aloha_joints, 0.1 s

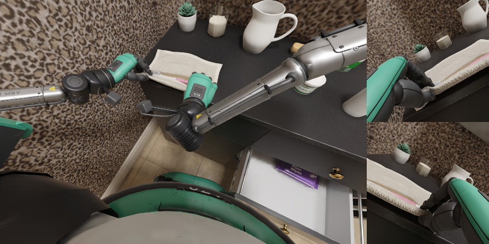R joints 110 1 -122 122 27 -103 142, 425 65 887, 54 8 -84, 84 -14 53, 3, tips 16 33 126, 22 52 126, 4 52 126, -13 46 121, -28 49 109. L joints 68 96 -93 134 -38 -20 122, 459 242 884, 49 -30 -82, -80 21 -56, 1, tips 13 -38 125, 20 -53 126, 4 -53 126, -12 -46 120, -28 -49 109. Torso joints 220. Base. Head 14 55. Camera 132 17 1248, 42 14 -90, 24 -97 -4
[1.189, 1.673, -1.616, 2.334, -0.670, -0.347, 2.136, 0.01, 0.013, -0.038, 0.125, 0.020, -0.053, 0.126, 0.004, -0.053, 0.126, -0.012, -0.046, 0.120, -0.028, -0.049, 0.109, 1.912, 0.021, -2.136, 2.132, 0.469, -1.791, 2.472, 0.03, 0.016, 0.033, 0.126, 0.022, 0.052, 0.126, 0.004, 0.052, 0.126, -0.013, 0.046, 0.121, -0.028, 0.049, 0.109, 0.220, 0.000, 0.000, 0.000, 0.243, 0.961]

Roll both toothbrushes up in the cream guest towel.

[1.114, 1.664, -1.441, 2.337, -0.095, -0.317, 1.661, 0.00, 0.019, -0.074, 0.109, 0.019, -0.032, 0.117, 0.005, -0.044, 0.121, -0.012, -0.045, 0.119, -0.028, -0.049, 0.109, 1.922, 0.103, -2.072, 2.142, 0.536, -1.702, 2.418, 0.00, 0.017, 0.057, 0.118, 0.020, 0.040, 0.122, 0.004, 0.045, 0.123, -0.013, 0.045, 0.121, -0.028, 0.050, 0.109, 0.219, 0.000, 0.000, 0.000, 0.242, 0.959]
